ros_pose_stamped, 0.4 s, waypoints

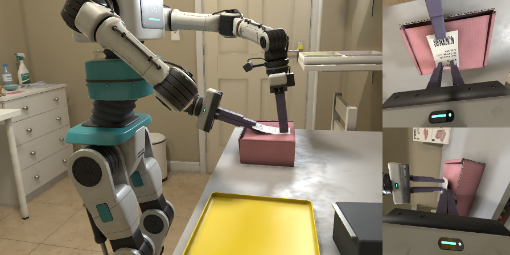R 451 -17 93, 95 -3 -31, -31 1 -95, 0. L 546 -19 89, 14 0 -99, 4 100 0, 25. Base. Camera 508 -1043 361, -23 94 -26, 97 23 -4
right_pose: {position: {x: 0.4508, y: -0.0166, z: 0.0927}, orientation: {x: -0.562, y: 0.581, z: -0.424, w: 0.408}}
right_gripper: {position: 0.0001}
left_pose: {position: {x: 0.5464, y: -0.0195, z: 0.0887}, orientation: {x: 0.018, y: 0.997, z: 0.000, w: 0.071}}
left_gripper: {position: 0.0249}
base: {forward: 0.0000, left: 0.0000, turn_left: 0.000}

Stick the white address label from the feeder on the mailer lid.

right_pose: {position: {x: 0.4502, y: -0.0158, z: 0.0927}, orientation: {x: -0.563, y: 0.581, z: -0.424, w: 0.408}}
right_gripper: {position: 0.0121}
left_pose: {position: {x: 0.5464, y: -0.0195, z: 0.0847}, orientation: {x: 0.018, y: 0.997, z: 0.000, w: 0.071}}
left_gripper: {position: 0.0251}
